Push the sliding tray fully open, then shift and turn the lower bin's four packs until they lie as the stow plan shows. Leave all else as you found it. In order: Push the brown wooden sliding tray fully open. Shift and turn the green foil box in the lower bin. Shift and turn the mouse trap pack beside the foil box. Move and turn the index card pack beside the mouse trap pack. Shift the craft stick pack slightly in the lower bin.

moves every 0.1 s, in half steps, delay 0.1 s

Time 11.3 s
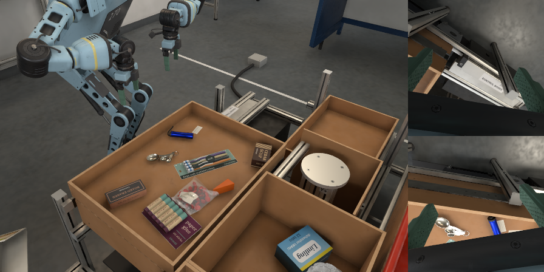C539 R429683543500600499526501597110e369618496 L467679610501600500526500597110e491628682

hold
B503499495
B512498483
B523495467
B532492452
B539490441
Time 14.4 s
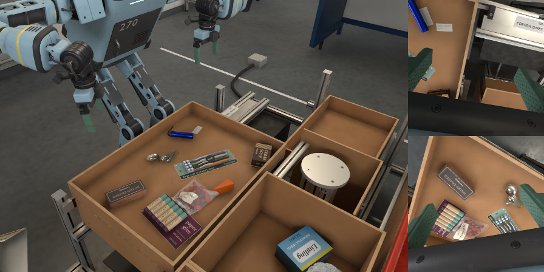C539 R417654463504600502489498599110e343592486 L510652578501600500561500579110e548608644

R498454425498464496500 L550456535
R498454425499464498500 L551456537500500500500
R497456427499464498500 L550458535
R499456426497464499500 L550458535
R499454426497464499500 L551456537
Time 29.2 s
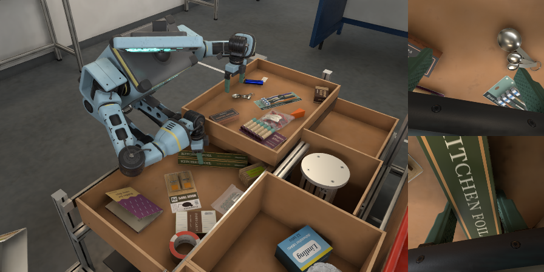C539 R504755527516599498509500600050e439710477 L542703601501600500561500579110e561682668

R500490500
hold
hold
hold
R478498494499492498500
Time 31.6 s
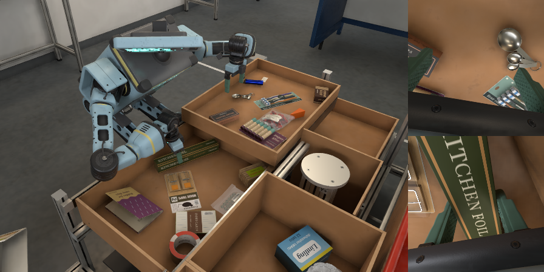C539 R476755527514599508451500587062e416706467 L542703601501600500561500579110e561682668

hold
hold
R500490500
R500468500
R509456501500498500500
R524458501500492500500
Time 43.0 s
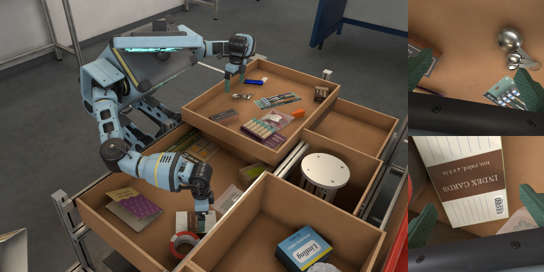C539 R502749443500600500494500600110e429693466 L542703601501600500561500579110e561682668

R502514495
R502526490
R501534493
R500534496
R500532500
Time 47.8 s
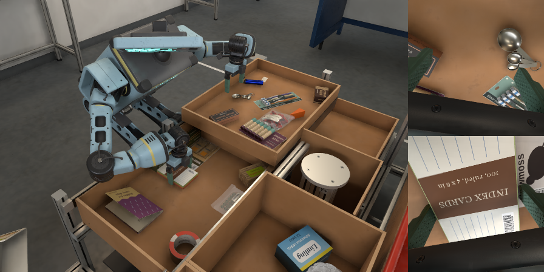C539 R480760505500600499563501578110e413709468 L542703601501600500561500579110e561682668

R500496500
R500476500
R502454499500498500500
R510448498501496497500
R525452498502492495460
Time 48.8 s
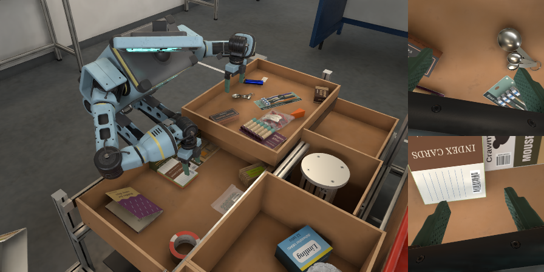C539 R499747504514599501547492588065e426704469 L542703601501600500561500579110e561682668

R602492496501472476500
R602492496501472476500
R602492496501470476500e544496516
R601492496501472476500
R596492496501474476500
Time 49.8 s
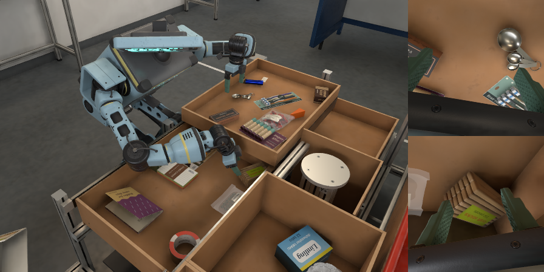C539 R543743502542589515500483599065e445704477 L543703601501600500561500579110e561682668

hold
R498520501500500500480
R498540501
R498548501
R503544497
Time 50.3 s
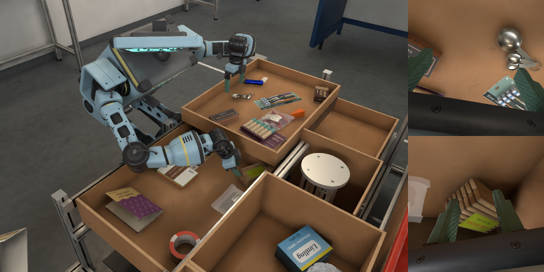C539 R543750502543589515500483599045e444708478 L542703601501600500561500579110e561682668

R513528486495490498500
R522512475490478496500
R525506472487474495500e519482503
R523506468486472493500
R525504472486470493500
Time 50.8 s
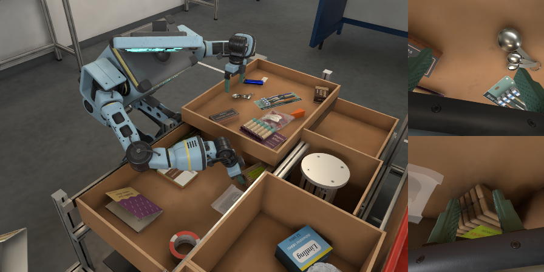C539 R548755496543589515481492598045e448706480 L542703602501600500561500579110e561682668

R525504476484472494500
R523504488488480497500
R520504502495488498500
R519500509
R518498512
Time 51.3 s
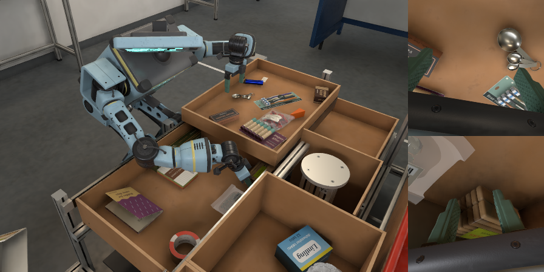C539 R553756494542589516464500593046e453705483 L542703601501600500561500579110e561682668

R514498507
hold
R510498502
hold
R507498501
R497498499
R483492496
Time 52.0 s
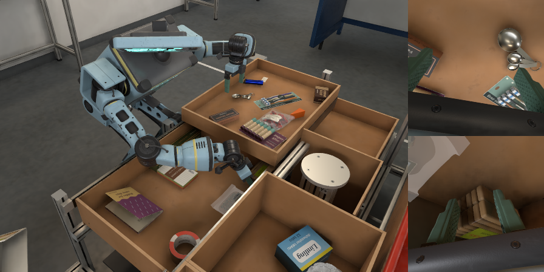C539 R554756494542590516464500593046e454705483 L542703601501600500561500579110e561682668

R475474493499500498500
R471456488
R462434488498498501500
R449420487499496503540e461462460
R435420491498488505540
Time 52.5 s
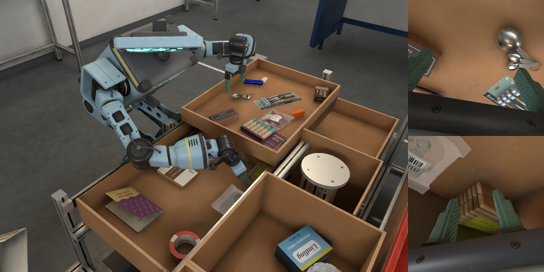C539 R545744492542589515463502593045e445700475 L543704601501600500561500579110e561682668

R424426495495482509540
R419428498494480511540
R419428498496480510536
R418430496496480510500
R418430496494480511500
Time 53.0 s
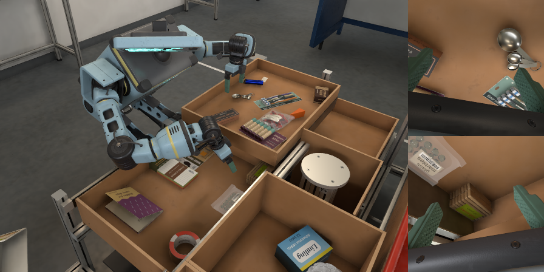C539 R524723491533593517449502586110e432690466 L542704601501600500561500579110e561682668

R420430497494480511500e461456480
R425434497496480510500
R440448497497484508500
R458464498498490505500
R478482499500494504500
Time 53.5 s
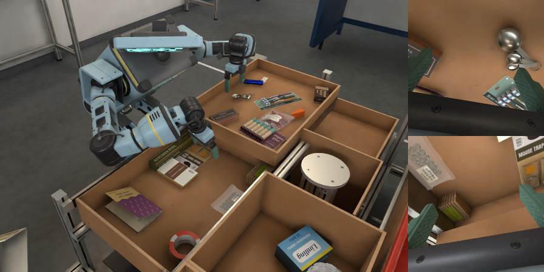C539 R506706490523596517436501577110e423681463 L542703601501600500561500579110e561682668

hold
hold
hold
hold
hold
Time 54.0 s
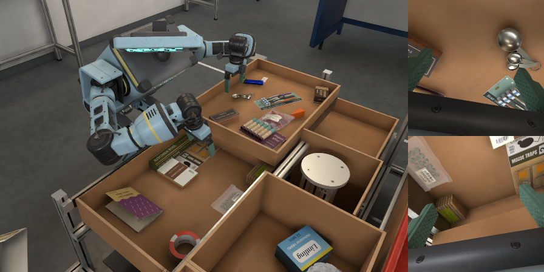C539 R504705490521596518434500575110e423681463 L542703601501600500561500579110e561682668

hold
hold
hold
hold
hold
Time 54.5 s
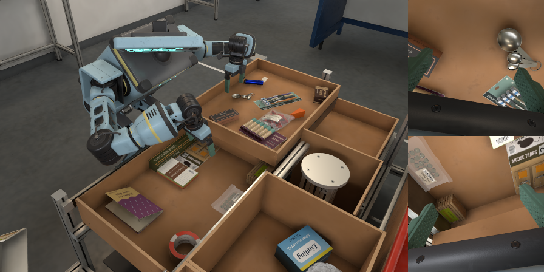C539 R504705490521596518434500575110e423681463 L542703601501600500561500579110e561682668

hold
hold
hold
hold
hold
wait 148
done
